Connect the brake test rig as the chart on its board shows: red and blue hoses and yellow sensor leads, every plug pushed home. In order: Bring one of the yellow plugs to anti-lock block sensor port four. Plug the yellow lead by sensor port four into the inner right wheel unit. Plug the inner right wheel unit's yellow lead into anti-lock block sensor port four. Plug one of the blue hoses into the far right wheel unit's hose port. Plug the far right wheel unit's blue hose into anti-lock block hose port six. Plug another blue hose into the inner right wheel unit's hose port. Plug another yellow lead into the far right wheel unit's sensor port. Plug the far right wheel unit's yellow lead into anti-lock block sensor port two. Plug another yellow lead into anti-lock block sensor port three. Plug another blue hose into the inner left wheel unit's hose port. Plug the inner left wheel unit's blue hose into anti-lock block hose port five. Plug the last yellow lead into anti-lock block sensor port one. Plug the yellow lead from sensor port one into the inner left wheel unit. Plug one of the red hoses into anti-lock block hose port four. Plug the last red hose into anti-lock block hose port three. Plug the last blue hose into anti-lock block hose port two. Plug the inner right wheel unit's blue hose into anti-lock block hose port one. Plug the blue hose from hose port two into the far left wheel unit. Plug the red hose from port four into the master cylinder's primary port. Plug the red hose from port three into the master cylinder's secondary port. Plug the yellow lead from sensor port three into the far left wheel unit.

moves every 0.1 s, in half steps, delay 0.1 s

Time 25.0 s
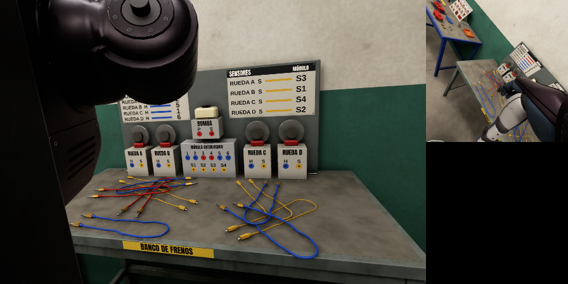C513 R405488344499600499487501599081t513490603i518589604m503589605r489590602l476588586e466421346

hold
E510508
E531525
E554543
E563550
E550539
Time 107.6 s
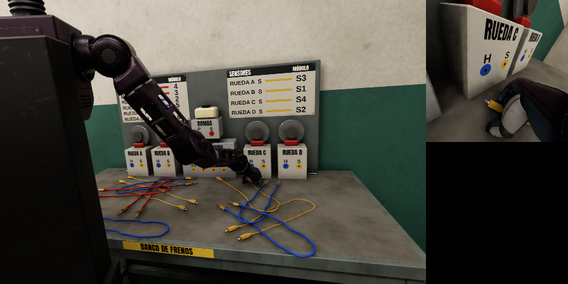C513 R536605497491589545598500520013t514522590i514557592m505537562r492534555l482533550e482542421

R498498499
hold
hold
hold
Rm500500501
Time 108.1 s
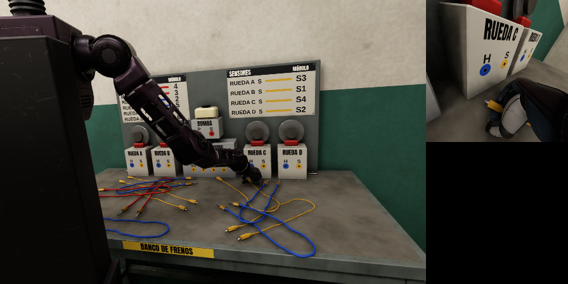C513 R536605497491589544598500520013t514522590i514557592m505537562r492534555l482533550e482542421

hold
Rt501505500i501495500
hold
Rt500504500i500495500
Rt500502500i501495500
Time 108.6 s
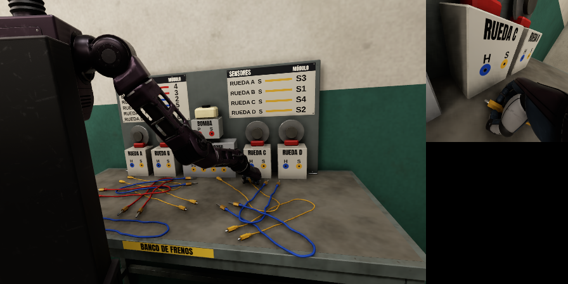C513 R536605497491589544598500520007t515525590i515554592m505537563r492534555l482533550e482542421

Ri501495500
Rt500497500i501495500
Rt500498500i500499499
R498500501t500503498i500496497m500500498r500500499l500500499
Rt501509496i501494495m500500497r500500497l500500498
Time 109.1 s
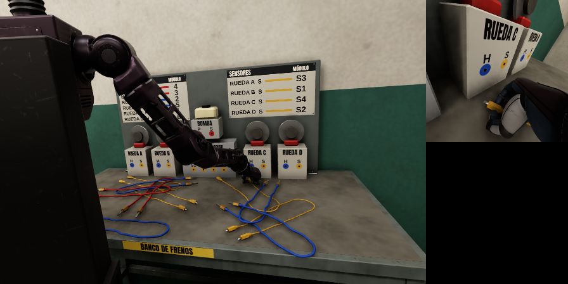C513 R536605497491589544598500520006t515524590i516549592m505537563r492534555l482533550e482542421

R498500501t501510496i502492495l501500498
R498500499m500500497l501500498
R498502499t501509497i501492498m500500497r500500498l501501498
Rt501506498i500496500r500500498l500500498
Rt500503499i499498500m500500497r500500498l500500498
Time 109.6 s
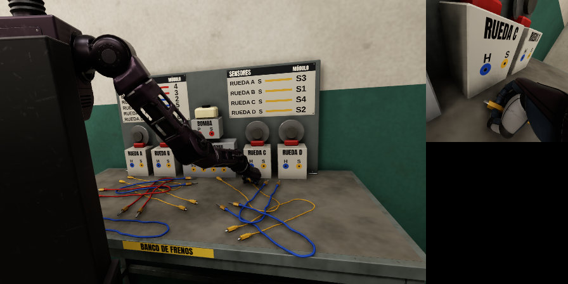C513 R536605497491589545598500520003t515527590i517547590m505537558r492534552l483534547e481542421

Rt500504498i500497498r500500498l500500498
R498504499t500505498i500495498m500500498r500500498
R498502499t501506497i501494497m500500498r500501498l500500498
Rt501507497i501493497m500500498r500501498l500501498
Rt501508496i502492496
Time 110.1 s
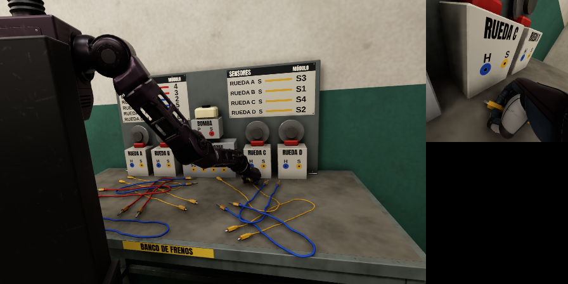C513 R536605497491589545598500520003t515527589i516547591m505537555r492534549l482533544e482542421

Rt501509496m500501498r500501499
Rt501510496i502491496l500501499
Ri500491496r500501499
hold
hold
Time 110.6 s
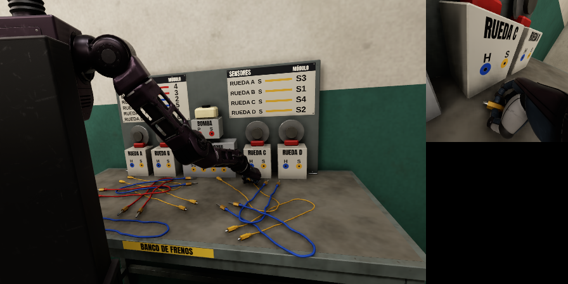C513 R536605497491589545598500520003t515527589i517547591m505538552r492535547l482535542e481542421

R498498501
hold
Rt501509497i501493497
R498496499t501505498i501496498r499501500
R498494499t501504499i501497499
Rm500500501l500500501
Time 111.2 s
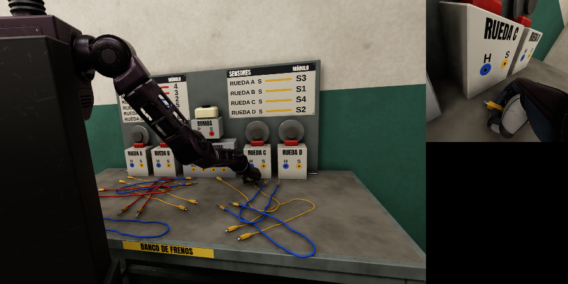C513 R536605497491589544598500520003t515527590i515547591m505538552r492536547l482535542e481542421

hold
Ri500496498
hold
R498496501
R498492499
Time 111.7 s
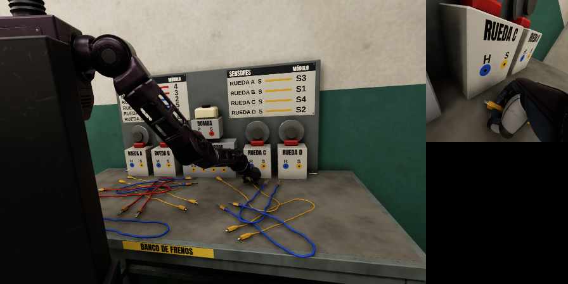C513 R536605497491589545598500520004t515526590i515547592m505538553r491536547l481535543e482542421

R498490499
R498486499
R498482501
R498478501
R498474501
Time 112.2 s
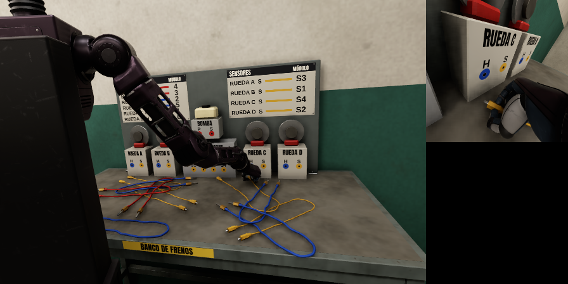C513 R536602497491589545598500520004t515526591i515547592m505538553r491536547l481535543e482542419

R499474498500508500500
R503474497498518501500
R511478495498524501500
R519480495498526499500
R528482495498526499500
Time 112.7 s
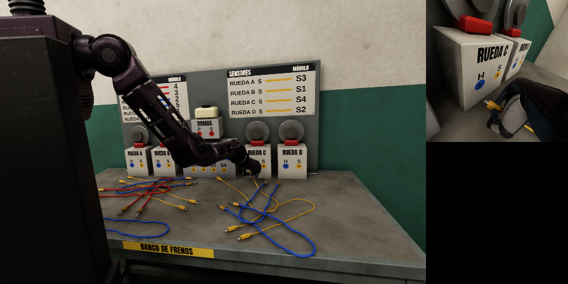C513 R538596496495589545599501510004t515526591i515547592m505538553r491536547l481535543e480543419

R531482492498526501500
R533482491498526501500
R531486492498526499500
R530490494498526499500
R524494498498522499500
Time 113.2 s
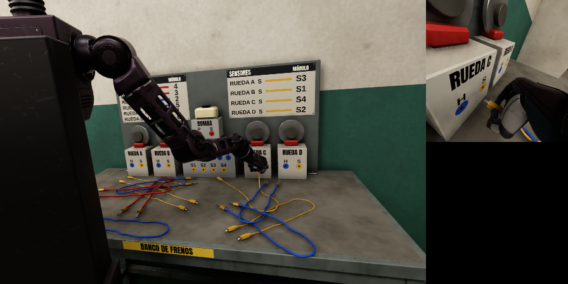C513 R546592494505590543599501487004t515526591i515547592m505538553r491536547l481535543e480541425

R519494503499514498500
R514498505500506500500
R507498504
hold
hold
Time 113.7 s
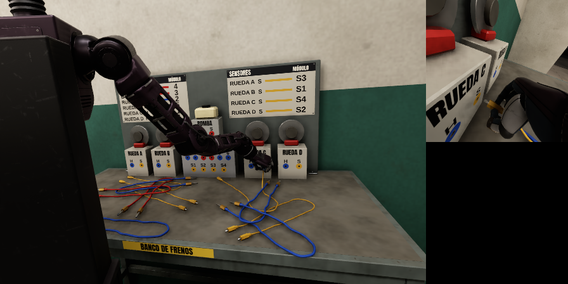C513 R551592495510590542597500476004t515526591i515547592m505538553r491536547l481535543e482538431

hold
hold
R498500501498498499500
R499500504494498500500t500505498
R500500508490496503500
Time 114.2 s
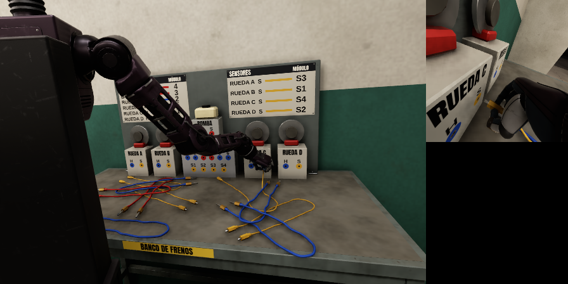C513 R551592495510591541597500477004t515526591i515547592m505538553r491536547l481535543e482538431

R501500510488494503500
R500498508490496503500
R499496504494498502500
R498498501496498501500
hold
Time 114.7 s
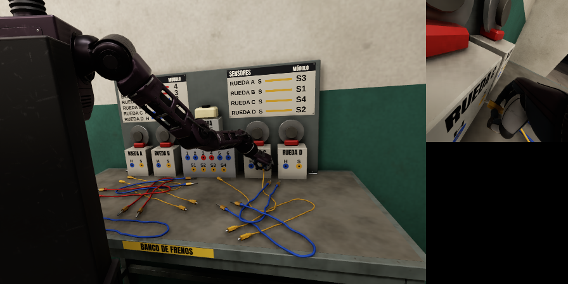C513 R551592497507594534598500480004t515526590i515547592m505538553r491536547l481535543e483534436

hold
hold
hold
R498498501
R499500502498504501500
R501502504496508501500
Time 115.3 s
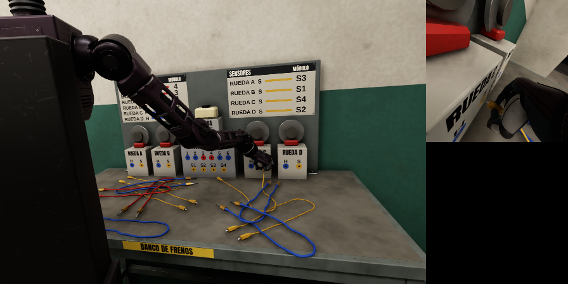C513 R552592497506594533598500481004t515526590i515547592m505538553r491536547l481535543e484534436

R501502502
R498500501498504501500
hold
R498498501
hold
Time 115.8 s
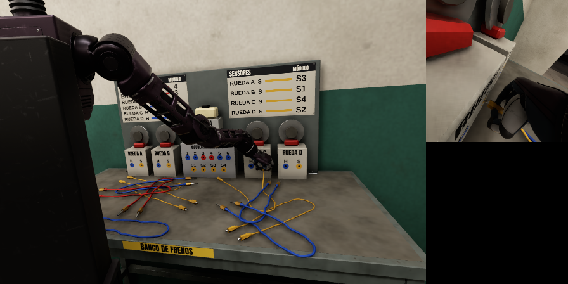C513 R552593498507595531597501477004t515527590i515547592m505538553r491536547l481535543e484532440

hold
R499498502
hold
R499496502
R497498503t501506497i501495497
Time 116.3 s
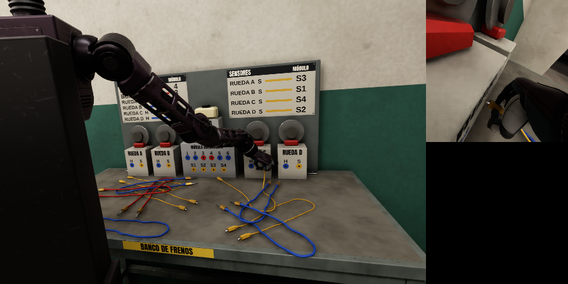C513 R552593498507595531597500477003t514527590i515547592m505538553r491536547l481535543e484531441

R499498504t501505498i501496498
Rt501506498i501495498
R499498502t501507497i501494497
R497500503t502508497i501493497
R497498505t502509496i501492496
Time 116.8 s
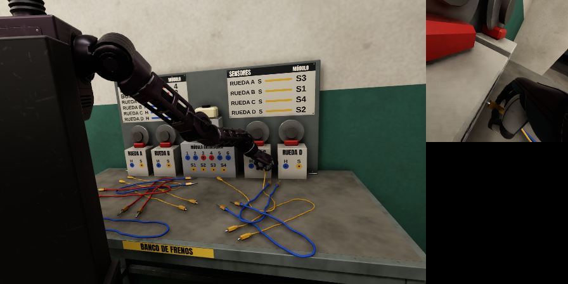C513 R552593499507595531597501476003t513527590i515547592m505538553r491536547l481535543e485530442

Rt503510495i502491495m500500499
R497496505
R496498499t503511496i502490495
Rt503510496
R496498501
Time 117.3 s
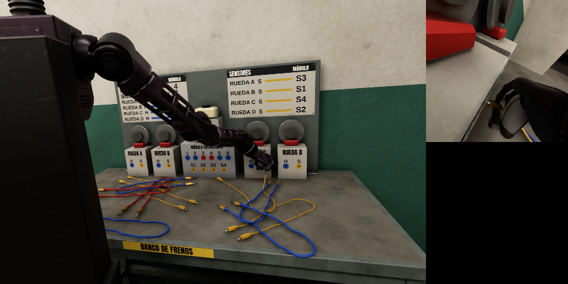C513 R552593499507595531597501476002t513528589i517547592m505538552r491536547l481535543e485529442

hold
hold
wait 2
R495496503
R494496502
R494496502
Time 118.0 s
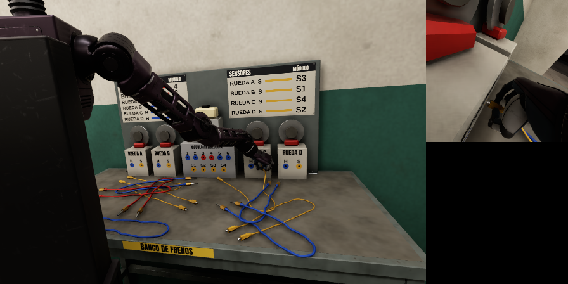C513 R552593499507595531597501476002t514528590i517547592m505538552r491536547l481535543e484530442

R495496503
R495496503
R494494502
R494494502500498500500t503510496i500489493
R495496503
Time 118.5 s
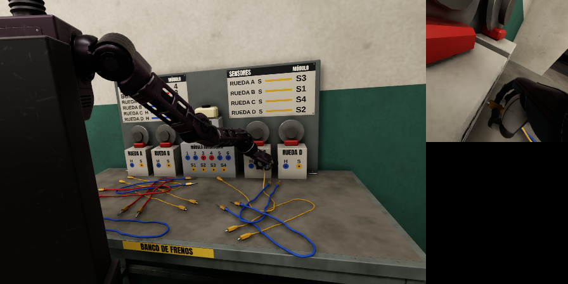C513 R552592499507595531597501476002t514528590i517548592m505538552r491536547l481535543e484530441

hold
R495496503
hold
hold
hold
hold
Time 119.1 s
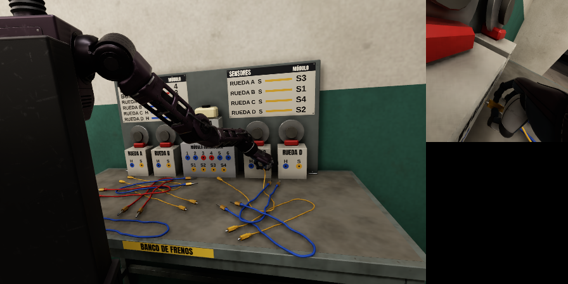C513 R552592498507595531597501477002t515529590i520547592m505538552r491536547l481535543e484531441

hold
Rt503509495i498488492
hold
hold
Rt503510496i501490494
hold
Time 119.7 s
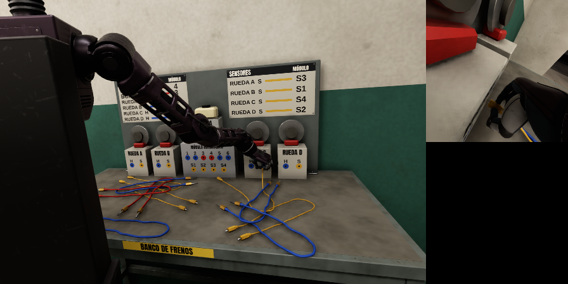C513 R551592499507595531597501477002t516527590i516547591m505538552r491536547l481535543e484531441

Rt502513494i502488493m500500501
R499496502t502520489i502481486
R499496502t503524485i503479482
Rt504524484i505479482
Ri505479483
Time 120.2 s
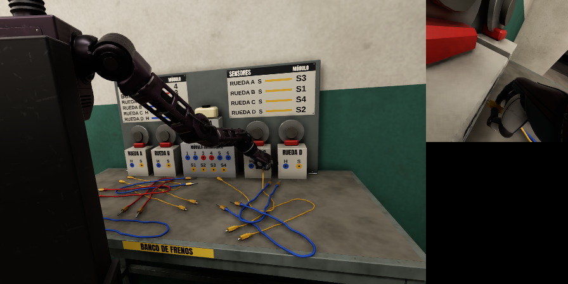C513 R552592499507595531597501477001t516528590i516546591m505538553r491536547l481535543e484531441

hold
Rt504523485
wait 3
R501496504
hold
R502496506
hold
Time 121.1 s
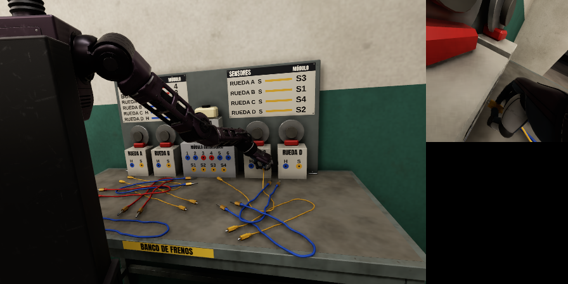C513 R552592499507595531597501477001t515529590i516546591m505538553r491536547l481535543e484530441

hold
R500496506
hold
R500498506
R500498506
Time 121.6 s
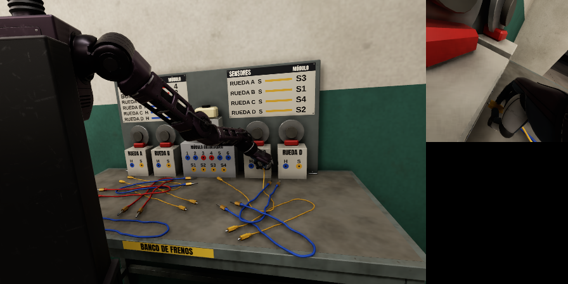C513 R552592499507595531597501477001t515529590i516546591m505538553r491536547l481535543e484529442

hold
R500496508
hold
hold
hold
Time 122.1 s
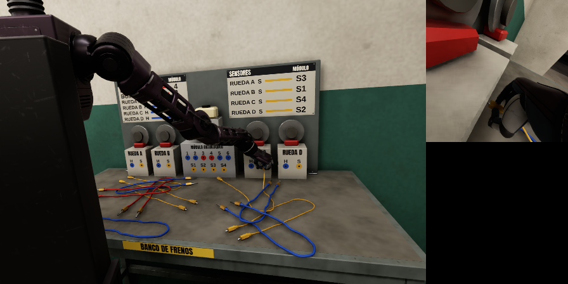C513 R552592499507595531597501477001t514529590i516546591m505538553r491536547l481535543e485529443

hold
hold
R499496511
hold
R499496513
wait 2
R499496513
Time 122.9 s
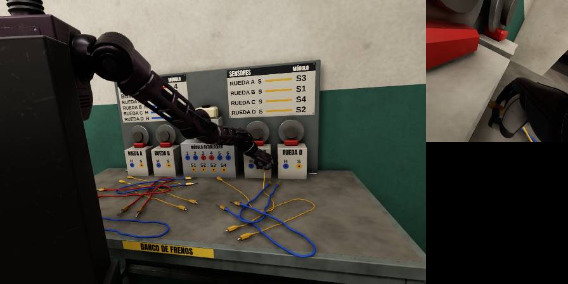C513 R552592500507595531597501477001t514529590i516547591m505538553r491536547l481535543e485528444

hold
R499496513
hold
R500496515
hold
